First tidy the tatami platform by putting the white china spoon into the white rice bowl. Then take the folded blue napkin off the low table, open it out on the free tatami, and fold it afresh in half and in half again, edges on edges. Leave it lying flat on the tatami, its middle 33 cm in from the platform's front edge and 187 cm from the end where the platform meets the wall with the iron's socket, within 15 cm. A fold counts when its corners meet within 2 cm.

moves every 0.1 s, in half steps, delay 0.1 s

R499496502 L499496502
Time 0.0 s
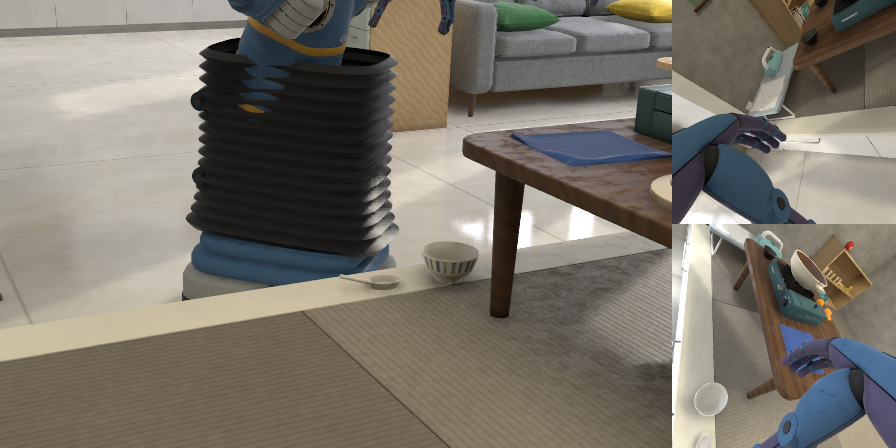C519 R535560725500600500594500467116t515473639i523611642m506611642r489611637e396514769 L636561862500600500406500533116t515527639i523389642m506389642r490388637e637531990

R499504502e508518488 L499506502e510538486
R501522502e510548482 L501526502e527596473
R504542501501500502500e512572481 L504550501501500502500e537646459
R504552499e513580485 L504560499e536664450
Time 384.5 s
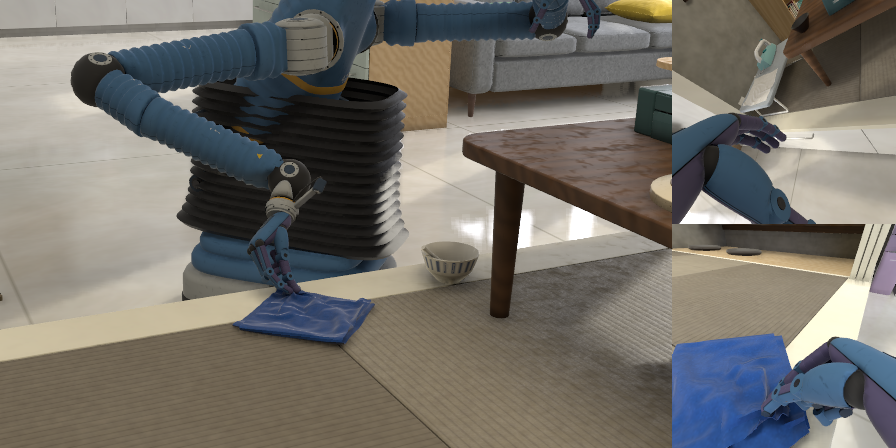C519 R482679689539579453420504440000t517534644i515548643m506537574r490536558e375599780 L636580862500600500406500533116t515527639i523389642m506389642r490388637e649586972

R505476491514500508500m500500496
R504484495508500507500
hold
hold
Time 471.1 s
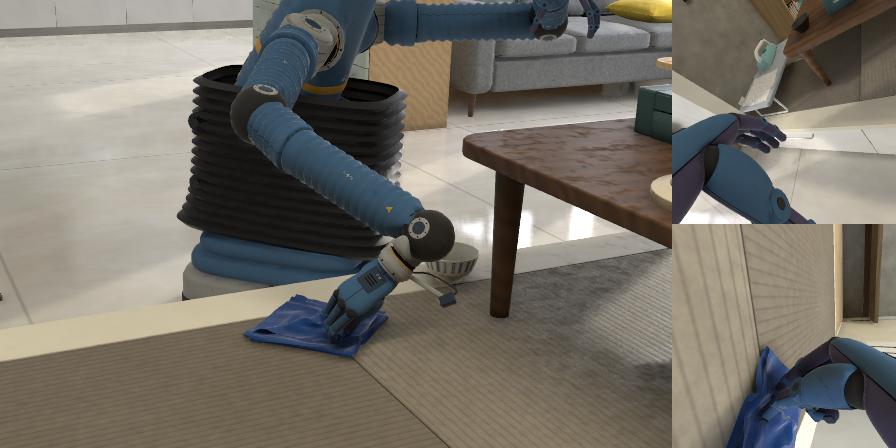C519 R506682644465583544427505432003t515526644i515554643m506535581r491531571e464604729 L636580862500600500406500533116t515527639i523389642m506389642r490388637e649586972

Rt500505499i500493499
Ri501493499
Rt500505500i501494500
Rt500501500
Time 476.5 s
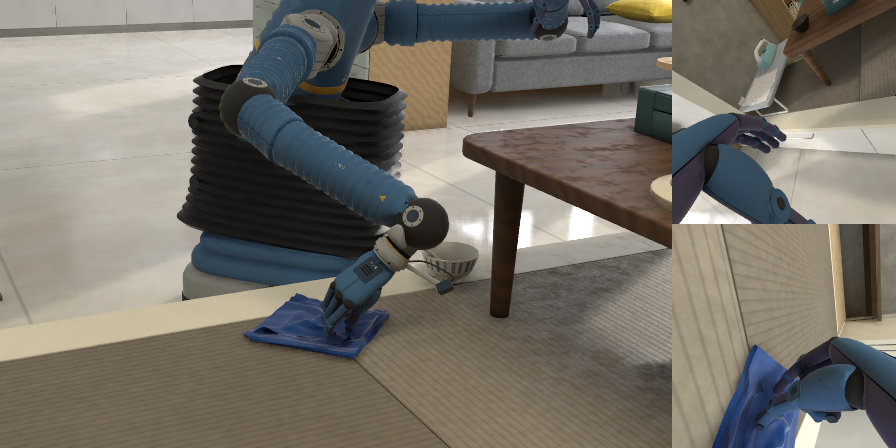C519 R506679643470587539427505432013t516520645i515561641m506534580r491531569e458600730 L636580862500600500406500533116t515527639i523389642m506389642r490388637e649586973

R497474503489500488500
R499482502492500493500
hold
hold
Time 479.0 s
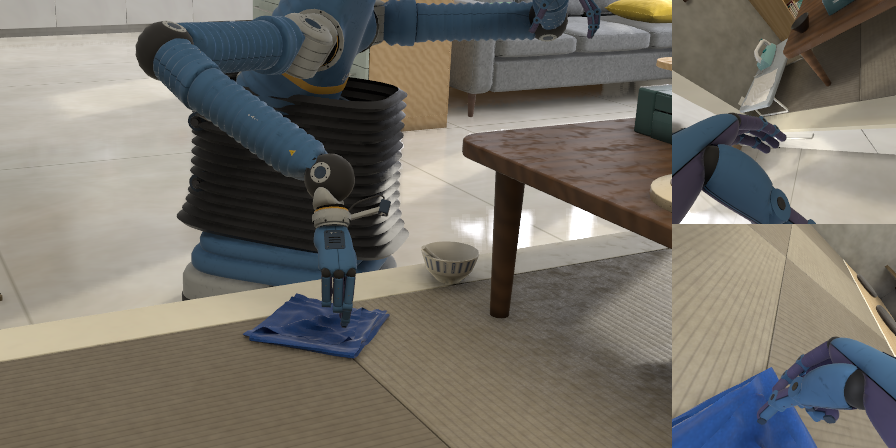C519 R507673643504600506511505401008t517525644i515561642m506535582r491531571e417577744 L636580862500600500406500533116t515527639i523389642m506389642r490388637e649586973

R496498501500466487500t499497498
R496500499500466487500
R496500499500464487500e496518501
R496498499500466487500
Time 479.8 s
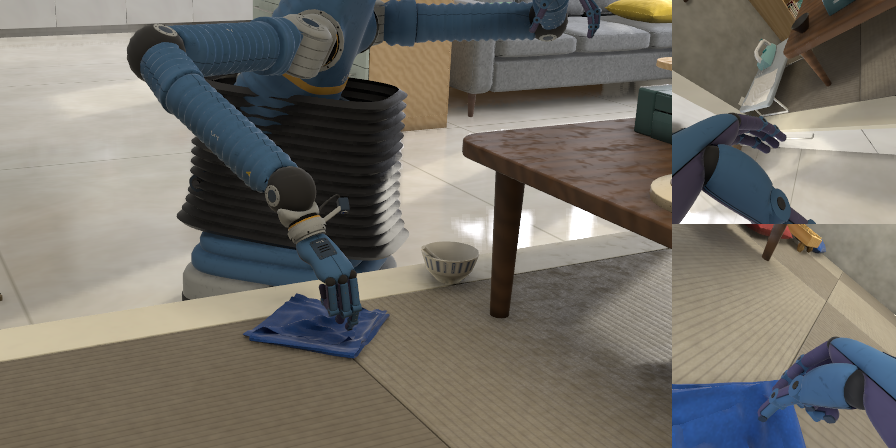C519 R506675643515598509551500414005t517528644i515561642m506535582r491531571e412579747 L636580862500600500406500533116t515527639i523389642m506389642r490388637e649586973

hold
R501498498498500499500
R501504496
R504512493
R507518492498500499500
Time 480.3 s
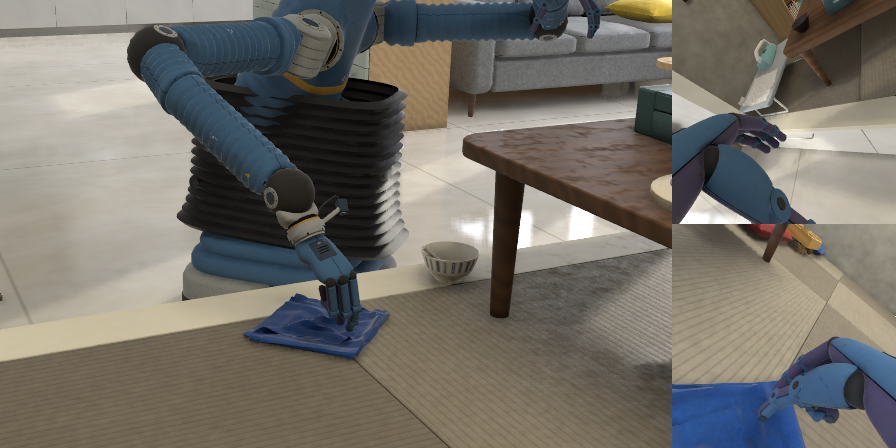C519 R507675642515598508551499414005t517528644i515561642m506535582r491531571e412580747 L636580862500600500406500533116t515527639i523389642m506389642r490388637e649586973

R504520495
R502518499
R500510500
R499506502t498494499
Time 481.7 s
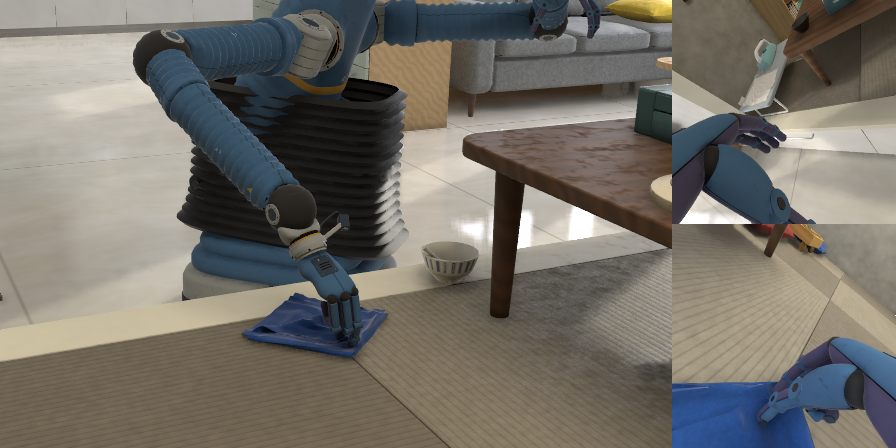C519 R508682641516598508551499414007t516525644i515559643m506535581r491531571e415581745 L636580862500600500406500533116t515527639i523389642m506389642r490388637e649586973

Ri500494500
Ri500494500
Rt499504499i500494499
Ri500494499
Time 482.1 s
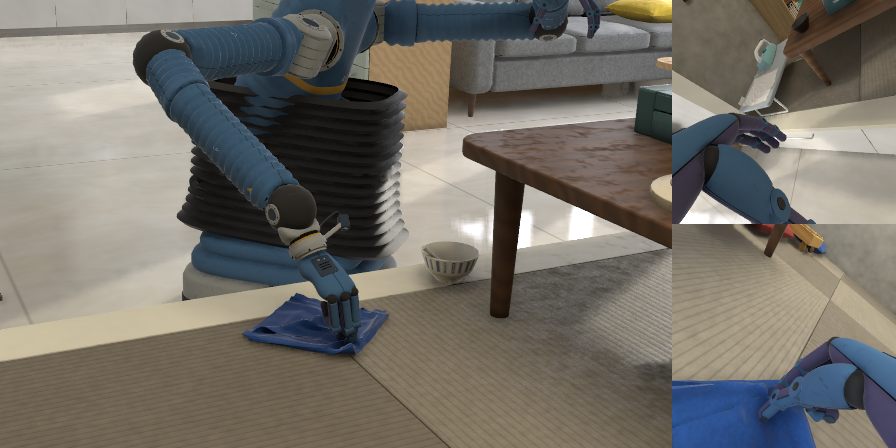C519 R507682641516598508551499414000t516528645i515552643m506535581r491531571e415581745 L636580862500600500406500533116t515527639i523389642m506389642r490388637e649586973

Rt499504500i500494500
Rt499505499i500495500
Ri500494500
hold
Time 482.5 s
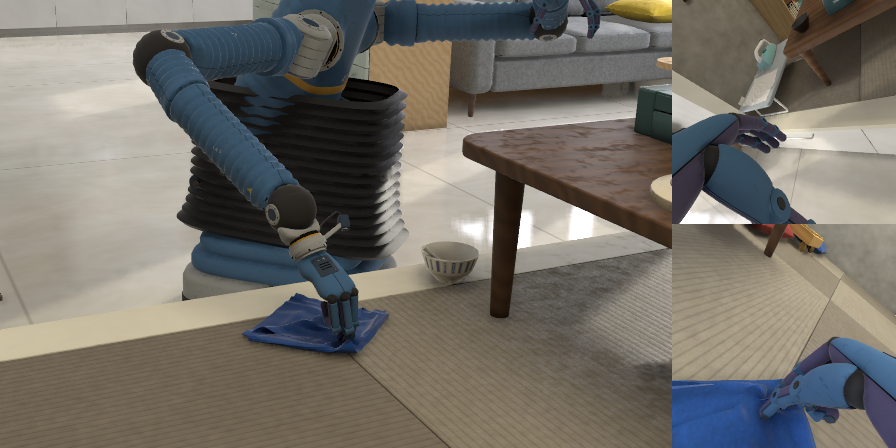C519 R508682641516598508551499414000t516530644i515546643m506536581r491531571e415581745 L636580862500600500406500533116t515527639i523389642m506389642r490388637e649586973

Rt499503500i501493497
Rt499508500i502489495m500499497r500501497
R499496504t499510499i502488494m500500496r500500496
Rr500500496
R499494504m501500496r500501496
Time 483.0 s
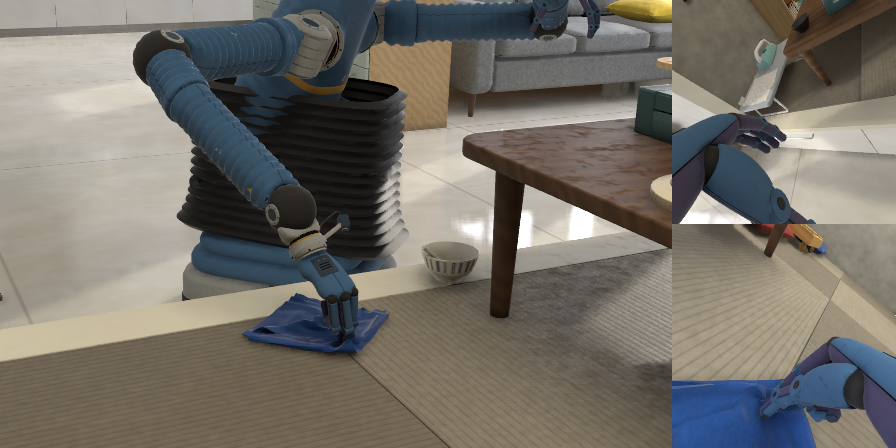C519 R508682641516598508551499414000t516530644i515545644m506536579r491532568e415581745 L636580862500600500406500533116t515527639i523389642m506389642r490388637e649586973

R499496504r500501496
R499496504m500500496r500501497
Rr500501497
Rr500501497
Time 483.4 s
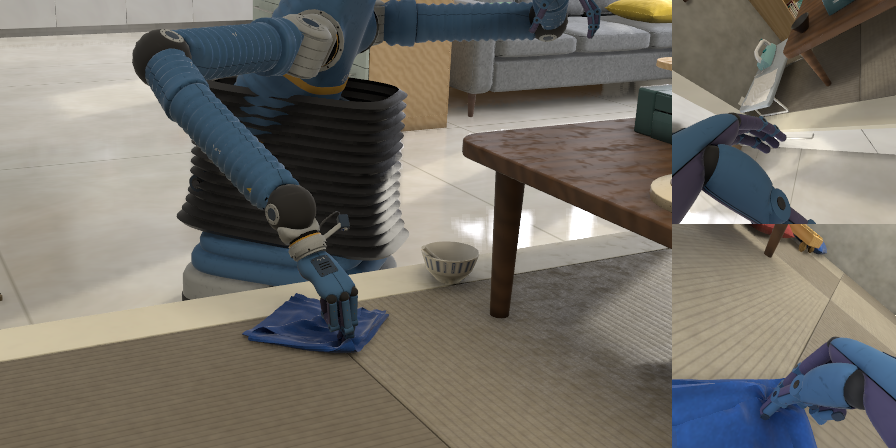C519 R507682641516598508551499414000t516531644i515545644m506537578r491533563e415581745 L636580862500600500406500533116t515527639i523389642m506389642r490388637e649586973

Rm500500496r500501497
Rr500501497
Rr500501498
Rm501500496r500502498
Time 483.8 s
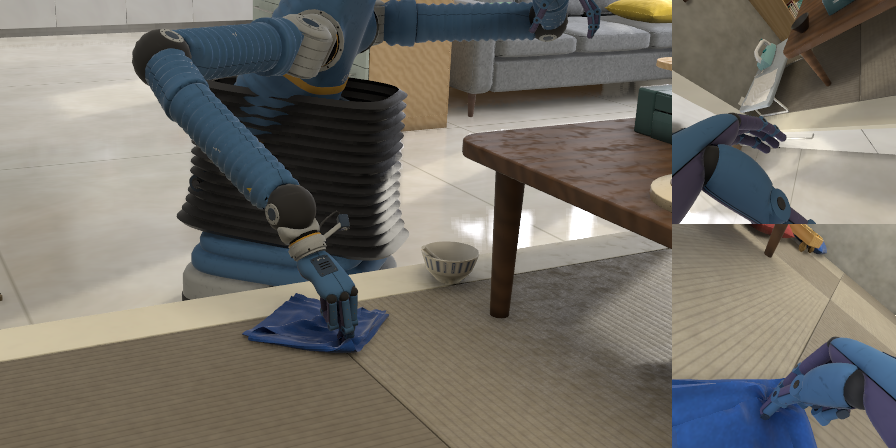C519 R507682641516598508551499414000t516531644i515545644m506537577r491534559e415581745 L636580862500600500406500533116t515527639i523389642m506389642r490388637e649586972

hold
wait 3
R499492504
R498488506
R496482507
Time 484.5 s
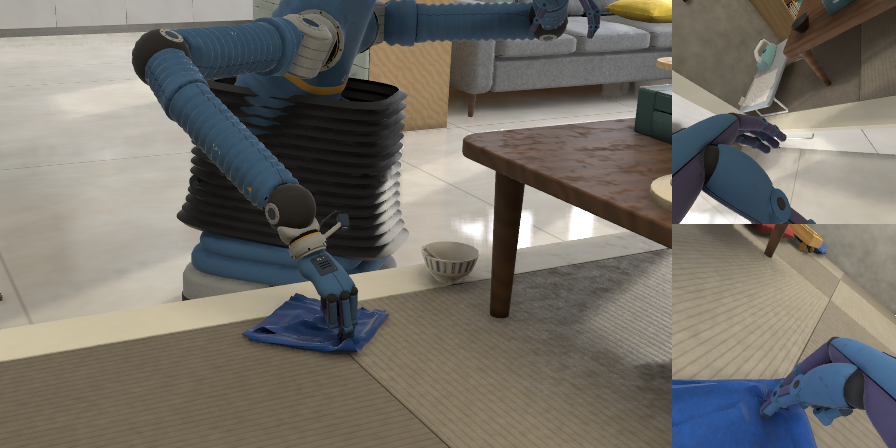C519 R507681642516598508551499414000t516531644i515545644m506537576r491536557e415581745 L636580862500600500406500533116t515527639i523389642m506389642r490388637e649586972

R495478509
R495476511
R497476511
R495480509
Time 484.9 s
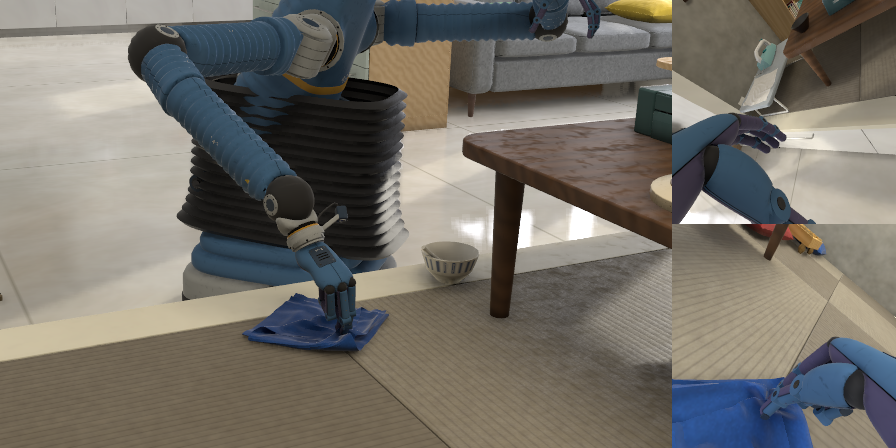C519 R506678643516598508551499414000t516531644i515545644m506537576r491536557e412579747 L636580862500600500406500533116t515527639i523389642m506389642r490388637e649586973

R496486505
hold
hold
hold
R499498502t499508500i502491496m500500497r500499501
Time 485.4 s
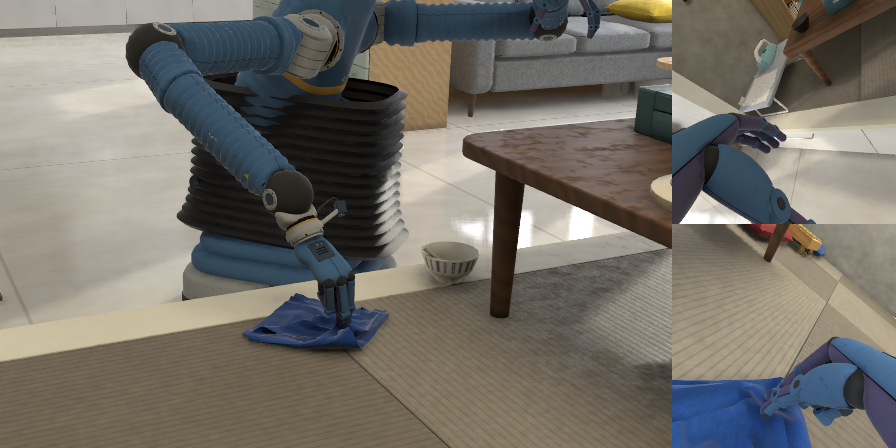C519 R506676644516598508551499414000t516531644i515545644m506537576r491536557e411578747 L636580862500600500406500533116t515527639i523389642m506389642r490388637e649586972

R499502502t499500500i501501497m500498500r500497505
R499506502t499492500i500513498m500499501r500496509
R499504502t499489500i500517499m500499502r500500509
R499500502i500515501m500499502r500499507
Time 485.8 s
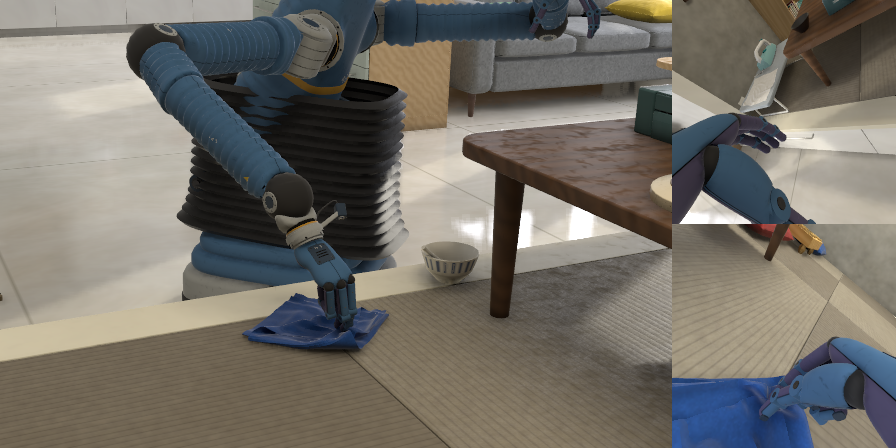C519 R506678644516598508551499414002t516528644i515553641m506536578r491532565e412579747 L636580862500600500406500533116t515527639i523389642m506389642r490388637e649586972

Rr500499505
Rm500499502
Rr500499501
hold
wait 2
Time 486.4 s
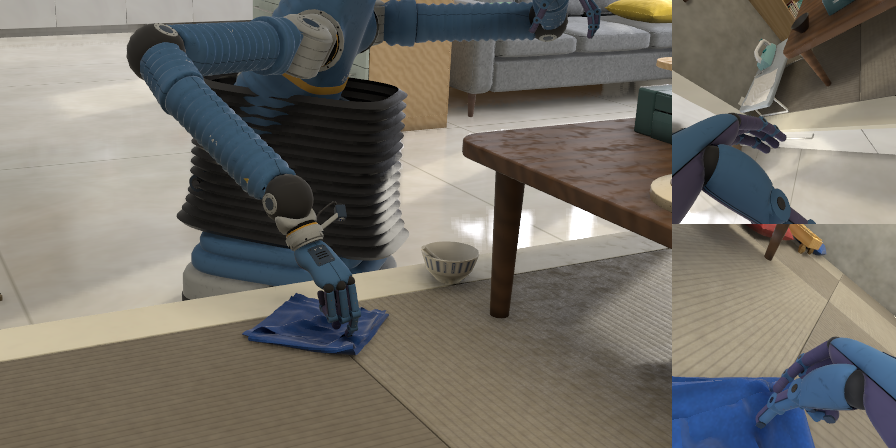C519 R506678644516598508551499414012t516521644i516563642m506534580r491531571e412579747 L636580862500600500406500533116t515527639i523389642m506389642r490388637e649586973

R497490503
R496482507
R493468515
R492460519e484496510
R493464517
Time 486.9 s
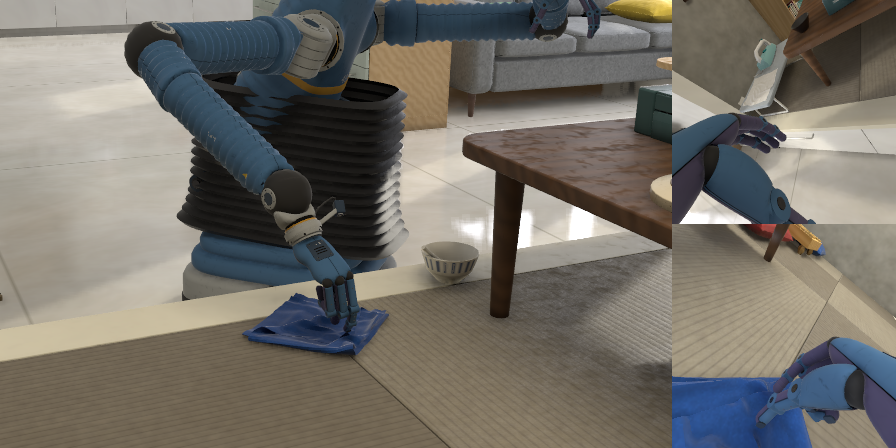C519 R505675645516598508551499414012t516521644i516563642m506534580r491531571e410577748 L636580862500600500406500533116t515527639i523389642m506389642r490388637e649586972

R495476509
R500488506t499498499
hold
Rm500500501
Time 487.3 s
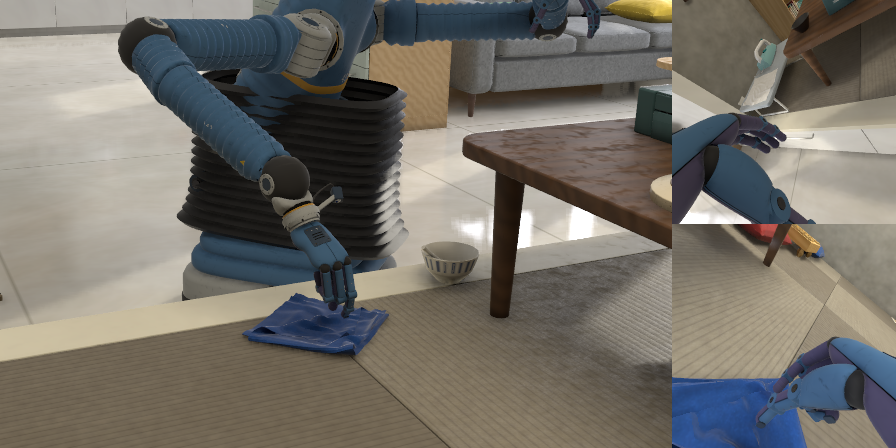C519 R504671648516598508551499414012t516522644i516563642m506534580r491531571e407576750 L636580862500600500406500533116t515527639i523389642m506389642r490388637e649586973

hold
hold
R499496502501506502500
R499496502503512505500
R501496504503520511500
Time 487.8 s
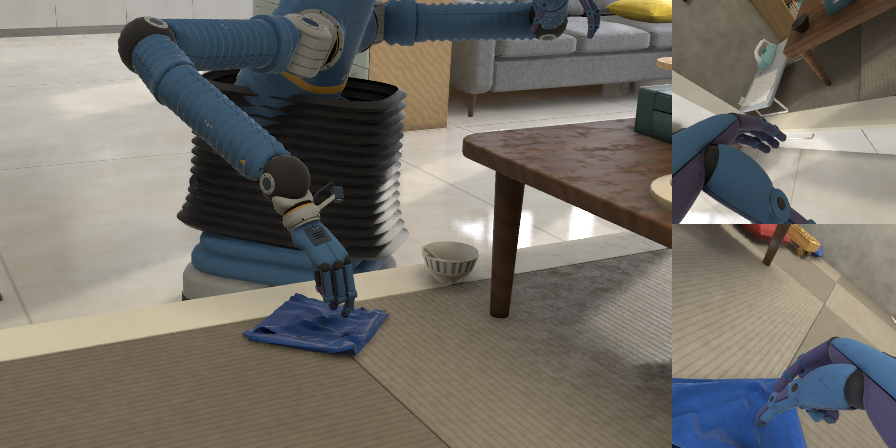C519 R504671648515599508550499413011t516522644i516563642m506534581r491531571e407576750 L636580862500600500406500533116t515527639i523389642m506389642r490388637e649586973

R501494504504526516500
R501496504505530518500m500501501
R501496502504532520500
R501496502504534520500
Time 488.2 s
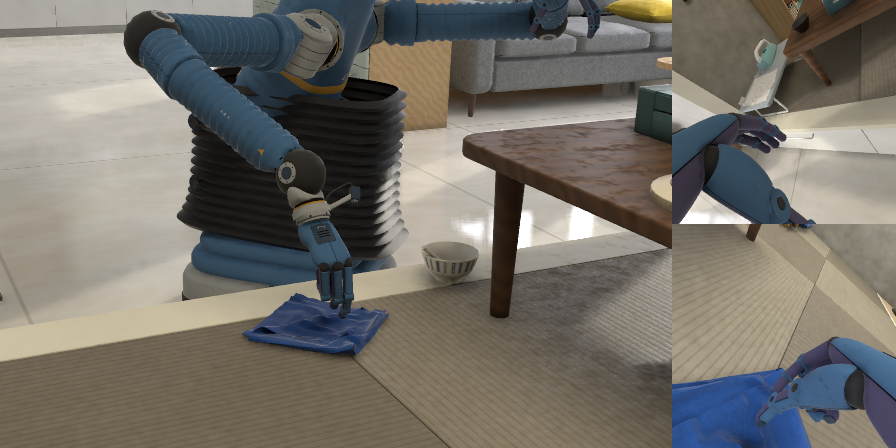C519 R504671648507599509534506406011t516522644i516564642m506534581r491531571e411573748 L636580862500600500406500533116t515527639i523389642m506389642r490388637e649586973

R499496502504534520500
R501496502504532520500
R501496502504532520500
R501498502504532520500
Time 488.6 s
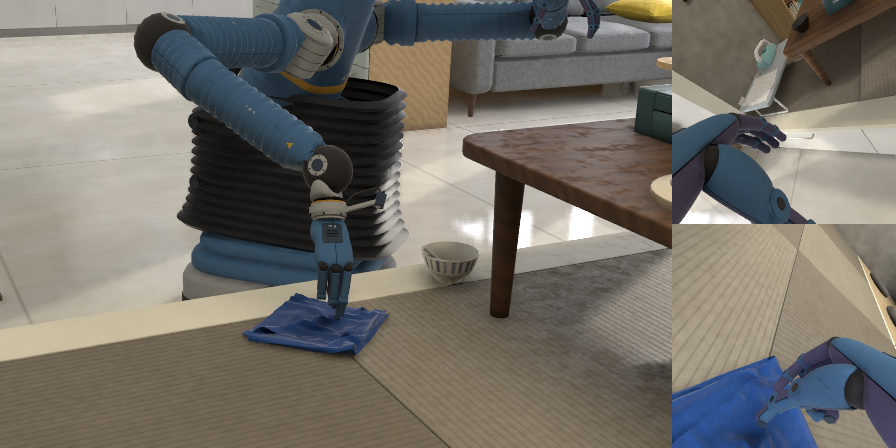C519 R504671649496599513508513401012t516523644i516564642m506535581r491531571e417574745 L636580862500600500406500533116t515527639i523389642m506389642r490388637e649586973

R499498502506532521500
R501498502506532521500
R499500502506532521500
R501502502507532519500
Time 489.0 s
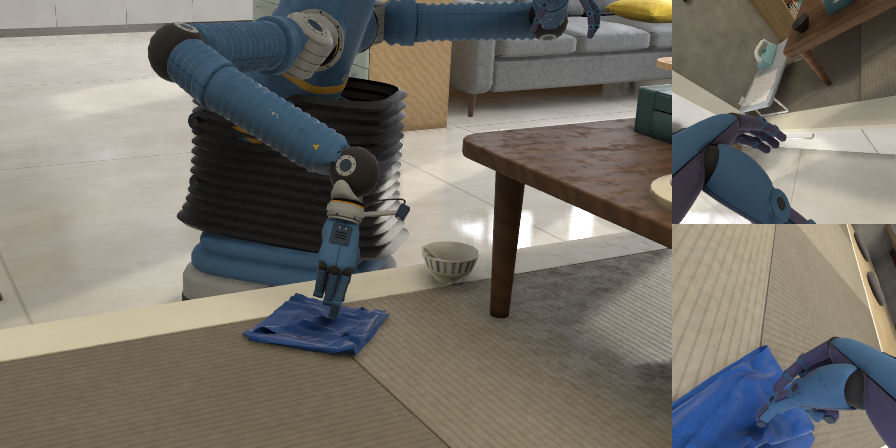C519 R503672649485597519483516403012t516523644i516564642m506535581r491531571e424578741 L636580862500600500406500533116t515527639i523389642m506389642r490388637e649586973

R502504501505532518500
R500504500504532520500
R499504502506530521500
R499504502506530521500
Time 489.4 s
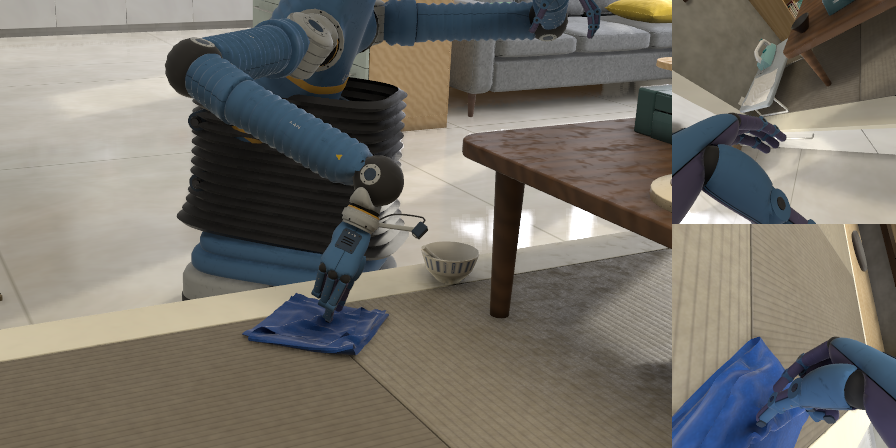C519 R503673649478594527458516411012t516523644i516564642m506535581r491531571e433585736 L636580862500600500406500533116t515527639i523389642m506389642r490388637e649586973

R499504502506532521500
R499504502504532520500
R499506502504532520500
R498506501506532521500
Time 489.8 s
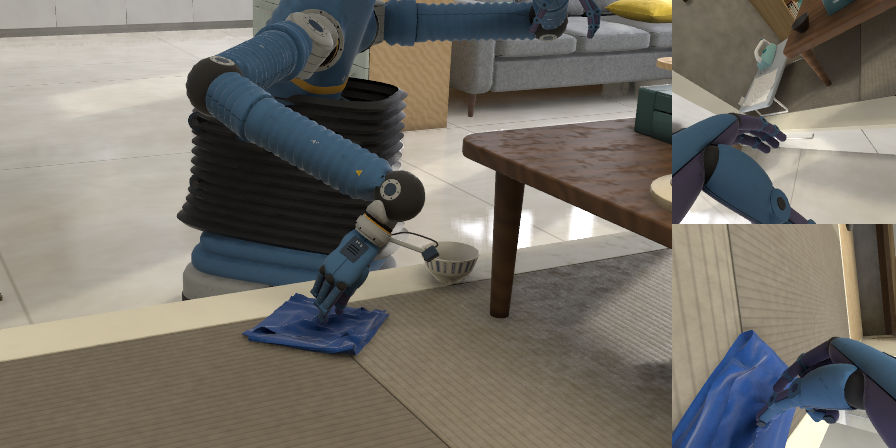C519 R502675650473589537437512424012t516523644i516564642m506535581r491531571e444593733 L636580862500600500406500533116t515527639i523389642m506389642r490388637e649586973

R499504502507530519500
R499502502504522514500
R499500502502514509500
hold
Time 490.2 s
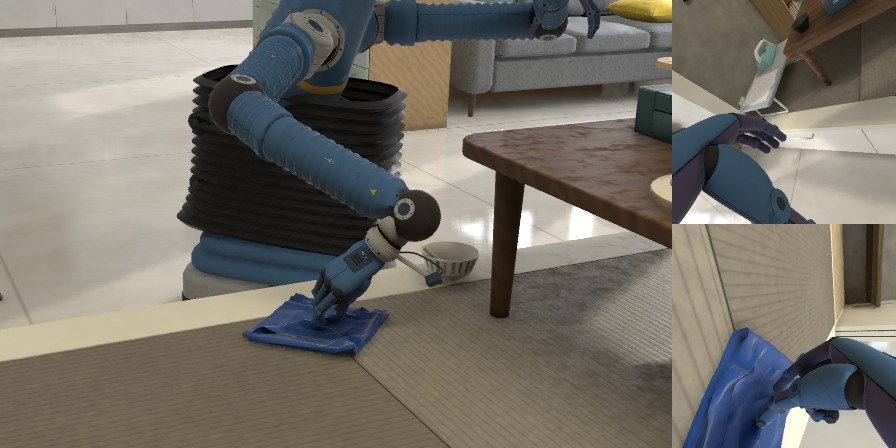C519 R502676650471584546421506439012t516523644i516564642m506535581r491531571e454600731 L637580862500600500406500533116t515527639i523389642m506389642r490388637e649586973

R499496502499502502500
hold
hold
hold
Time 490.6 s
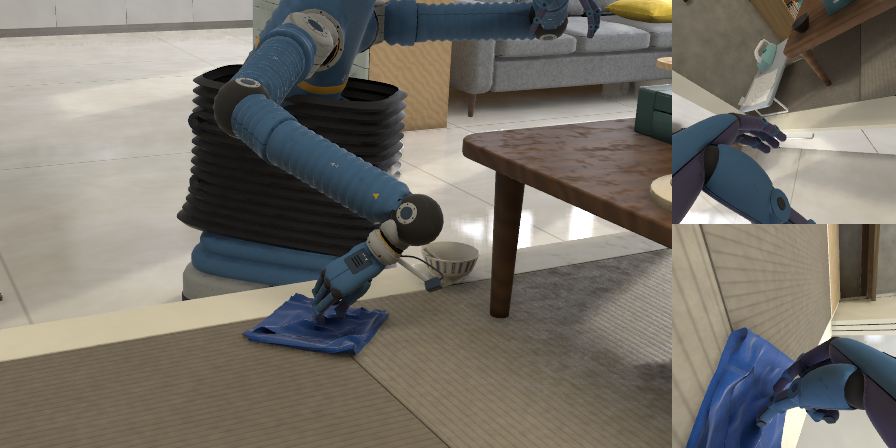C519 R502676651470583547419504442012t516523644i516564642m506535581r491531571e456601730 L636580862500600500405500533116t515527639i523389642m506389642r490388637e649586973

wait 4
R494500505
R493504510
R494514513
R497520511
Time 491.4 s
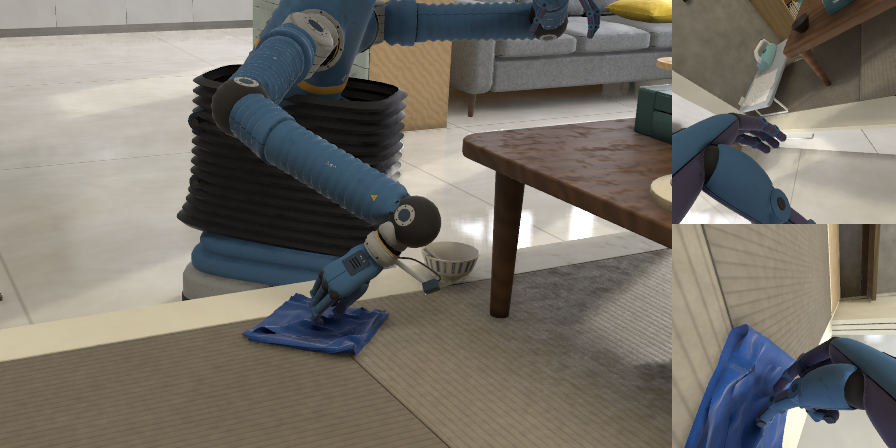C519 R501678652470583547419504442012t516523644i516564642m506535581r491531571e455601731 L636580862500600500406500533116t515527639i523389642m506389642r490388637e649586973

R498518508
R499508504
R499500502
hold
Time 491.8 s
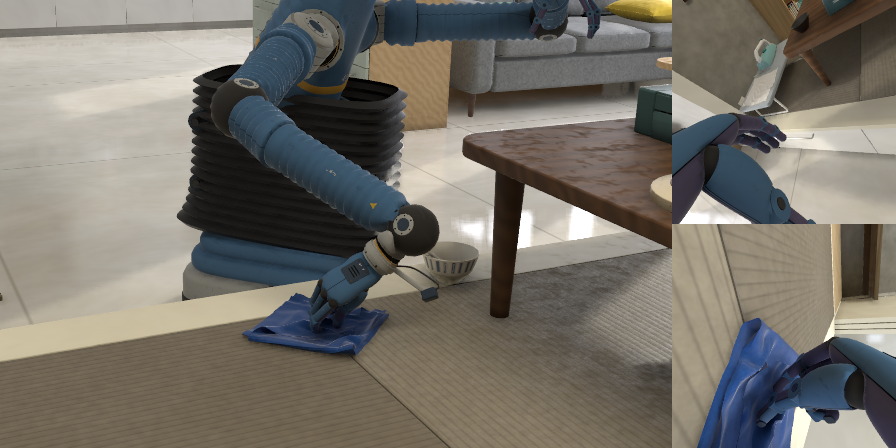C519 R501682653470583547419504442012t516523644i516564642m506535581r491531571e454602731 L636580862500600500406500533116t515527639i523389642m506389642r490388637e649586973

hold
Rm501500500
hold
Rt498497500m501500499
R501494502t498497500
Rm500500499
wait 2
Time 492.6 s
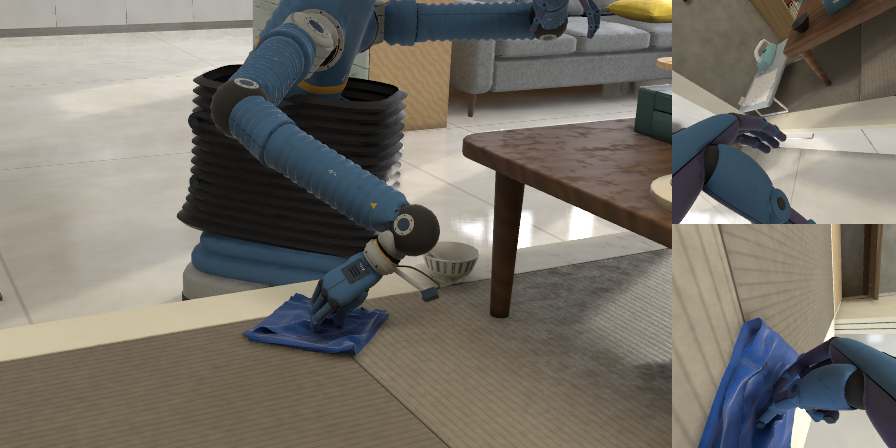C519 R501682653470583547419504442013t516521645i516564642m506534581r491531571e455602731 L636580862500600500406500533116t515527639i523389642m506389642r490388637e649586973

Rt498504500i499496500
Rt498505500i499495500
Rt499505500i500495500
Rt499504500i500494500
Rt499504500i500494500
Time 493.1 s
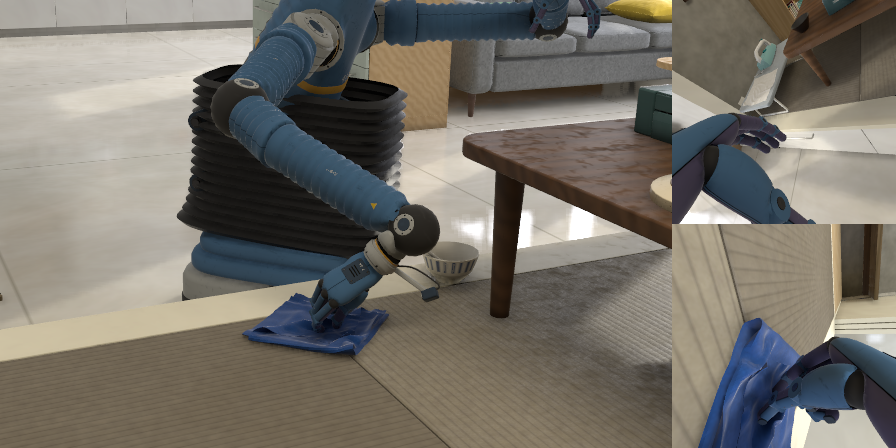C519 R501682653470583547419504442006t516526645i515559643m506534580r491531571e455602731 L636580862500600500406500533116t515527639i523389642m506389642r490388637e649586973

Rt499504499i500494499
Ri500494499
Rt499504500i500494500
Rt499505499
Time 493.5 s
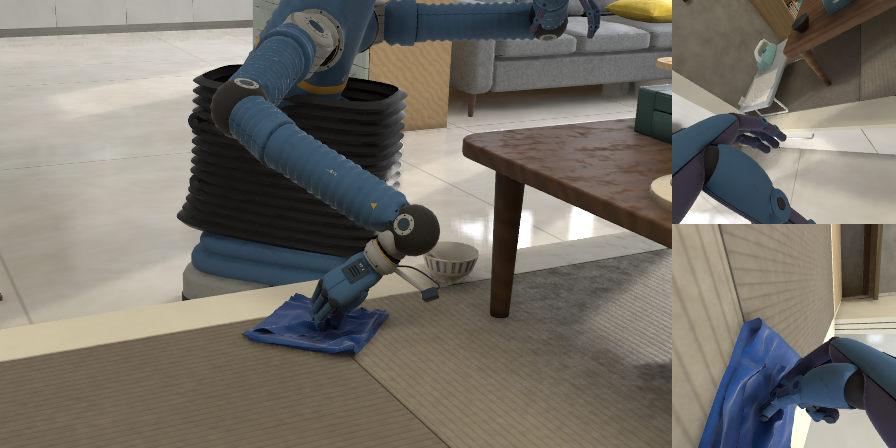C519 R501682653470583547419504442000t516529644i515552642m506535580r491531571e455602731 L636580862500600500406500533116t515527639i523389642m506389642r490388637e649586973

Ri500495500
Rt498504499i500494499
Rt498505499i500494499
Rt498505499i500494499
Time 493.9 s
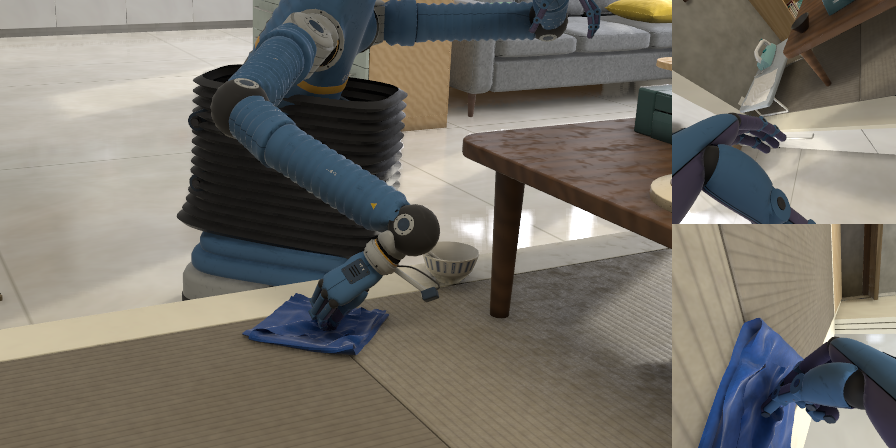C519 R501682653470583547419504442000t516533644i515546643m506535580r491531571e455602731 L636580862500600500406500533116t515527639i523389642m506389642r490388637e649586973

hold
Rt499505499i501495499
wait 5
Rt499502500i501494498
Rt499506500i502490496m500499498r500501498
Rt499509499i502488494m500500496r500500496
Rr500500496
Rt499511499m500500496r500500496
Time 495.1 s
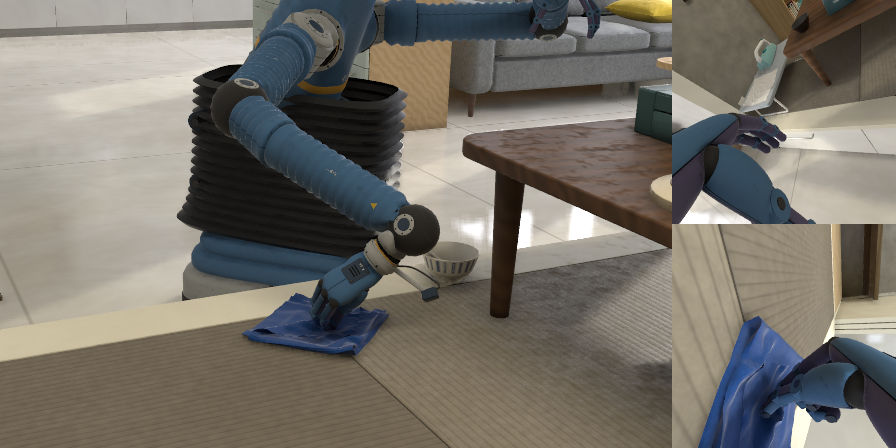C519 R501682653470583547419504442000t516533644i516544643m506535579r491532569e455602731 L636580862500600500406500533116t515527639i523389642m506389642r490388637e649586973

Rm500500496r500501496
hold
Rm501500496r500501497
Rr500501497
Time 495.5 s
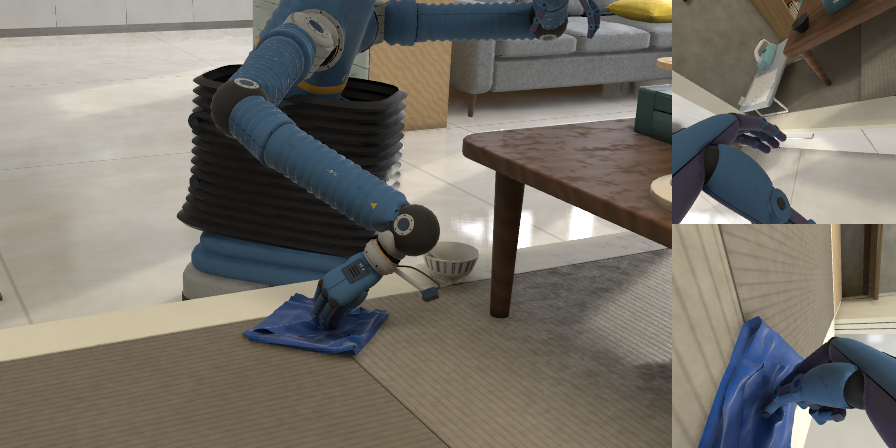C519 R501682653470583547419504442000t516533644i515544643m506536577r491532563e455602731 L636580862500600500406500533116t515527639i523389642m506389642r490388637e649586973

R498496501m500500496r500501497
R496496501499500504500r500501497
R494498505496500507500r500501498
R492498514m500500496r500502498
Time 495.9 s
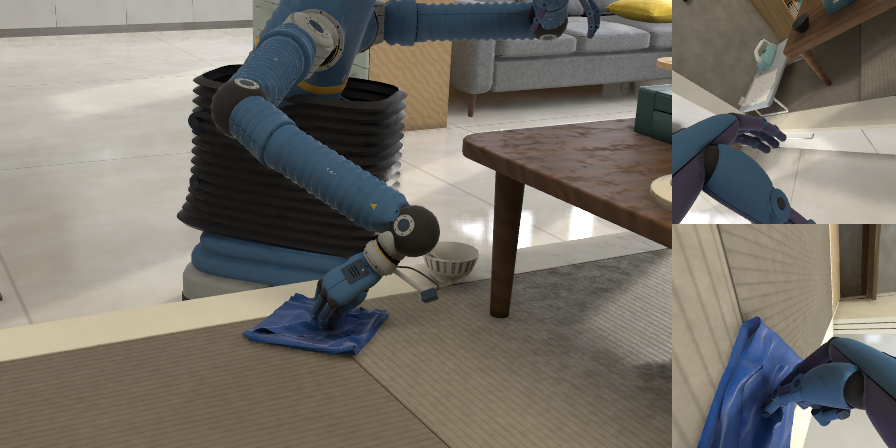C519 R501682653469583547419502442000t516533644i515544643m506537576r491534559e455602731 L636580862500600500406500533116t515527639i523389642m506389642r490388637e649586973

R487496521497500503500
R487496528
R487496529
R485496529m501500496
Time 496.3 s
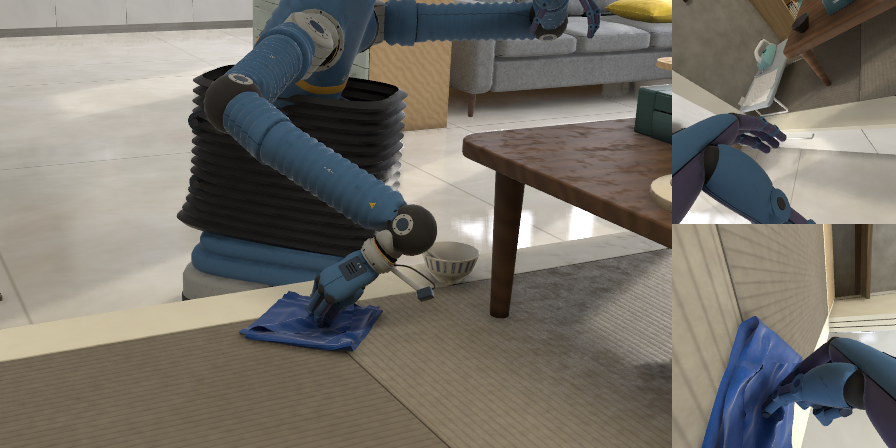C519 R498682657467583545419499441000t516533644i515544643m506537575r491536558e451600731 L636580862500600500406500533116t515527639i523389642m506389642r490388637e649586973

R487496528
R492496520
R496496513
R498496508
